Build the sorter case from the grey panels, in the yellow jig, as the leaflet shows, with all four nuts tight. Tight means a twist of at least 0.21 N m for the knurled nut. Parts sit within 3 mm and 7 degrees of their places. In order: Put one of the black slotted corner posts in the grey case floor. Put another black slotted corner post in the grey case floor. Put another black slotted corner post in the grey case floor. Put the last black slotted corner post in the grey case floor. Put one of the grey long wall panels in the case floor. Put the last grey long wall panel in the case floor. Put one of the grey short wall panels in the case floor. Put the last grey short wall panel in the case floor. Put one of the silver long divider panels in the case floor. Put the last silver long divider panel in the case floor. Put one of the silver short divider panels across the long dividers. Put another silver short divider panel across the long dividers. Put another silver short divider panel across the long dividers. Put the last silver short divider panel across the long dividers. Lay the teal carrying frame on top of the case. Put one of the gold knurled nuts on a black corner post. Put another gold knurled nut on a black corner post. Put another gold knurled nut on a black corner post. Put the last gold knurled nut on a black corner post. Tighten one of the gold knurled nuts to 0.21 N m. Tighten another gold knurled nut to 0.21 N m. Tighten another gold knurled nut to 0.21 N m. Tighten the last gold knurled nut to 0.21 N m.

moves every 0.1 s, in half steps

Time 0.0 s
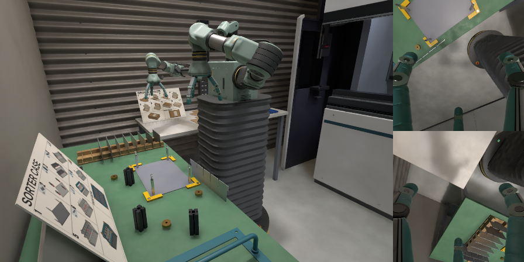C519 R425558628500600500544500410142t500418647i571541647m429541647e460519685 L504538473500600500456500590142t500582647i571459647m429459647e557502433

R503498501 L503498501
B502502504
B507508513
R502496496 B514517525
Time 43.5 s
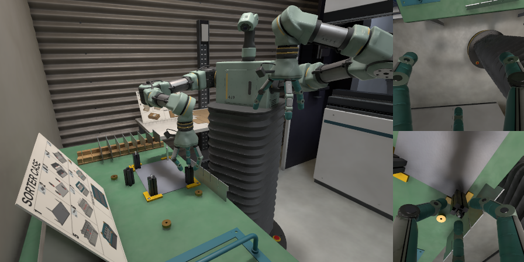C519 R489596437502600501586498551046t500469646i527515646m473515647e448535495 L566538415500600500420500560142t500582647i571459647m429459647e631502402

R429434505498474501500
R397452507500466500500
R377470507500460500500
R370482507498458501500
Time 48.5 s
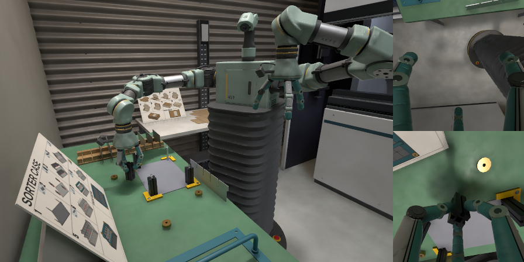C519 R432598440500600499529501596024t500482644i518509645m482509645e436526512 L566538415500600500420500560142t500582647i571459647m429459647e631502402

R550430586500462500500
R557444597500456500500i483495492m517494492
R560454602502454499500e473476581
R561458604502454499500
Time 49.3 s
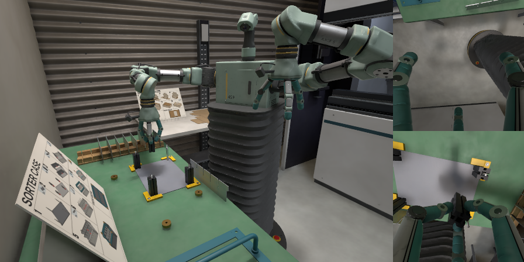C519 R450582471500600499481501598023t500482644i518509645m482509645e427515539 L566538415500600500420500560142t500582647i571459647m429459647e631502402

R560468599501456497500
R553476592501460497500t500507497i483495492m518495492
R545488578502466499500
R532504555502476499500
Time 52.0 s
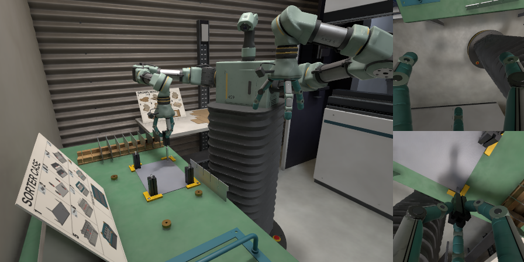C519 R462584490498600501455498589024t500482644i518510645m482510645e426516549 L566538415500600500420500560142t500582647i571459647m429459647e631502402

R503510501i481496491
R503506501
R501502502
hold
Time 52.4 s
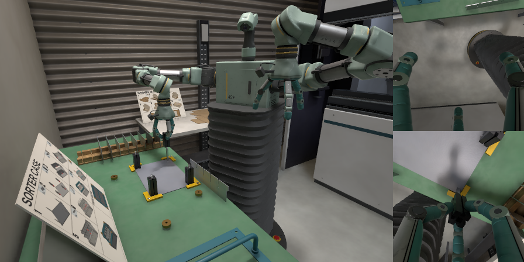C519 R463586489498600501455498589024t500482644i518510645m482510645e426517548 L566538415500600500420500560142t500582647i571459647m429459647e631502402

R501498502
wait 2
R501502502t500504498
R502512503500498500500
R502524503
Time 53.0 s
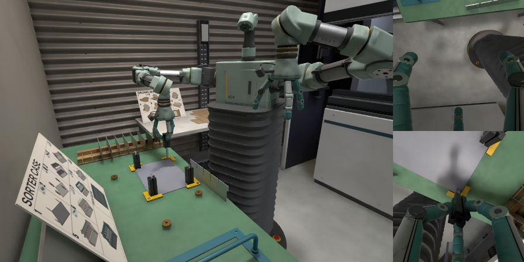C519 R463587489498600501454498589024t500482644i518510645m482510645e426517548 L566538415500600500420500560142t500582647i571459647m429459647e631502402

R504538502
R501546502500498500500
R501550502
R501548502
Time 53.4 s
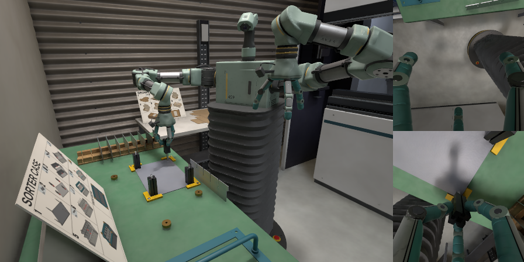C519 R463595490499600502453498588024t500482644i518510645m482510645e426521547 L566538415500600500420500560142t500582647i571459647m429459647e631502402

R501548502
R502544503i480496491
R502538503t500504499
R502530503
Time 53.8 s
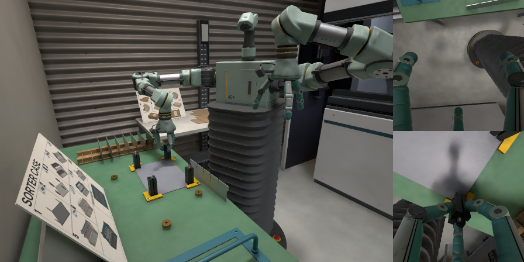C519 R463602490499600502453498588024t500482645i518510645m482510645e426526547 L566538415500600500420500560142t500582647i571459647m429459647e631502402

R501520502i481497491m519497491
R501512502
hold
hold
Rt500503498
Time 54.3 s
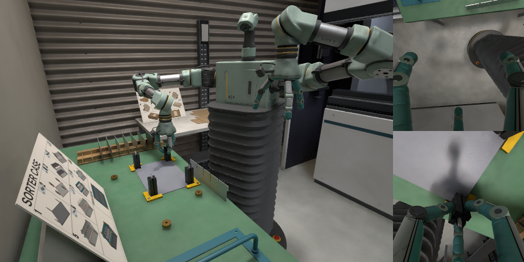C519 R463604489499600501453498588024t500482644i518510645m482510645e426528546 L566538415500600500420500560142t500582647i571459647m429459647e631502402

hold
Rm519497492
Rt500502499i487496494m513496494
R502500503t500501500i496499499m504499499
Rt500499500i501501500m499501500
Rt500498500i502501500m498501500
Rt500497500i502502500m498502500
hold
R501494502m499501500
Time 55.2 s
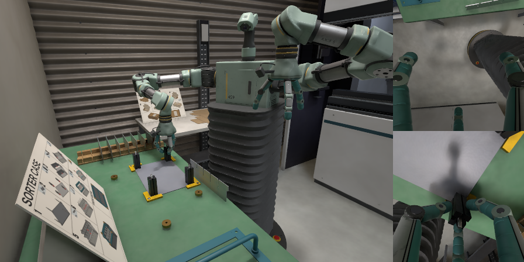C519 R463605490499600502453498588030t500479645i521511646m480512645e426528546 L566538415500600500420500560142t500582647i571459647m429459647e631502402

R501484502
R500468500
R502452499
R497438502500504500500t500498500
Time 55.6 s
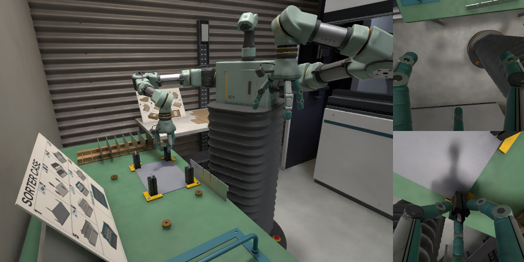C519 R463601489499600501453498588031t500479645i522512646m479512645e426526547 L566538415500600500420500560142t500582647i571459647m429459647e631502402

R473430509500516500500t500497501m499501500
R445430516499530498500t500496502i501501501m498501501
R416446519499542498500
R403464520499548498500t500498501
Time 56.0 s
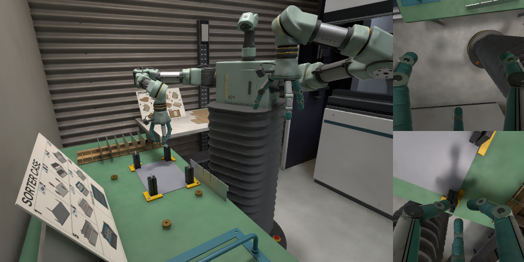C519 R456590491499600501465499594035t500475646i522513646m478513646e426520554 L566538415500600500420500560142t500582647i571459647m429459647e631502402

R398482520500550500500t500499500i501501500
R398490520500550500500t500499500
R400494524500550500500e504496539
R400496526500550500500
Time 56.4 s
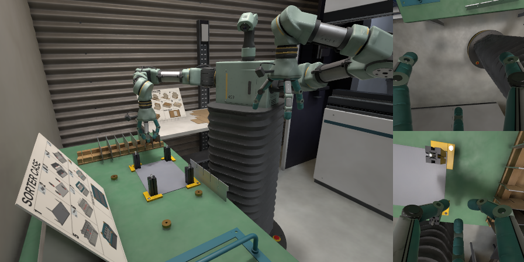C519 R439588494500600501493499600037t500474646i523513646m477513646e427520563 L566538415500600500420500560142t500582647i571459647m429459647e631502402

R400496526499550503500
R398494527499550503500
R397494526499550503500
R397494526500550500500
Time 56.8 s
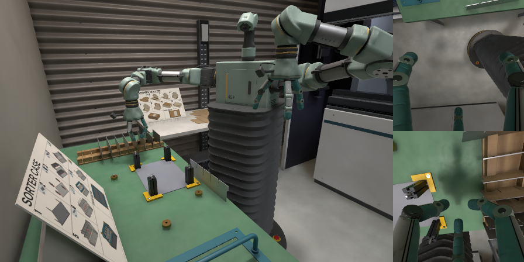C519 R422588498500600501521499598037t500474646i523513646m477513646e427520568 L566538415500600500420500560142t500582647i571459647m429459647e631502402

R397496526500552500500
R397496526498552501500
R397496526499550503500
R399496525499550503500
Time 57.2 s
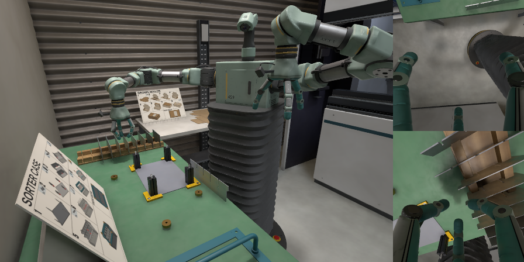C519 R404588502501600500548499588037t500474646i523513646m477513646e428520569 L566538415500600500420500560142t500582647i571459647m429459647e631502402

R399496522499550503500
R399498522499550503500
R398498520499550503500
R401500521501550502500
